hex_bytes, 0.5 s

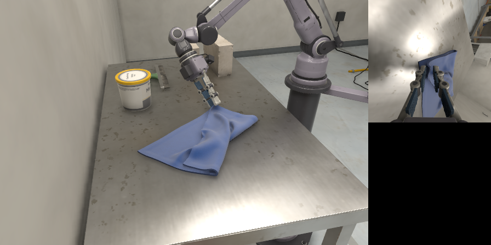R 77 425 801, 46 76 -45, 54 -65 -53, 16. Camera 460, -2 53 85, 100 3 0

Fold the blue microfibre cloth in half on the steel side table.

68695967795C80F76FC9D
